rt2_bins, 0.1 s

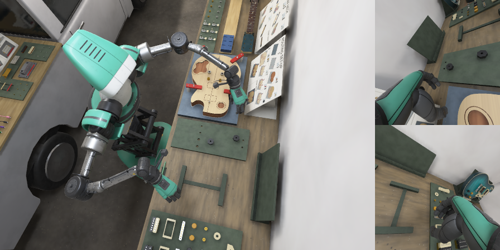R 453 -416 206, 0 0 -100, 91 -42 -1, 28, tips 15 25 124, 21 68 125, 4 69 125, -12 69 122, -27 71 109. L 671 120 110, -1 0 -100, -63 77 1, 53, tips 16 -13 124, 23 -80 126, 6 -81 125, -10 -40 66, -21 -39 60. Base. Camera 649 -575 1303, -17 40 -90, 97 23 -8

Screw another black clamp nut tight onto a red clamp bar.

0 128 128 128 128 128 128 180 128 128 128 128 128 128 128 128 128 128 128 128 128 128 128 132 109 129 129 128 142 115 128 128 128 128 128 128 128 128 128 128 128 128 128 128 128 128 128 128
